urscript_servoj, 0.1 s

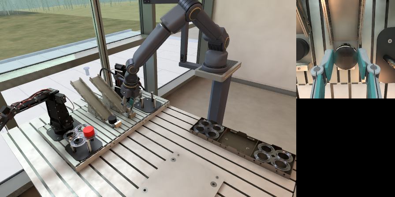R joints -1 54 -33 96 22 32 52, 532 -232 81, 0 -27 -96, -100 0 0, 39. Camera 1016 365 571, -62 -59 -51, -66 75 -5
servoj([-0.0220, 0.9344, -0.5845, 1.6754, 0.3858, 0.5597, 0.9139])
rq_move(153)

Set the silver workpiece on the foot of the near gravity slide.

servoj([-0.0198, 0.9610, -0.5759, 1.6756, 0.3979, 0.5300, 0.9237])
rq_move(177)
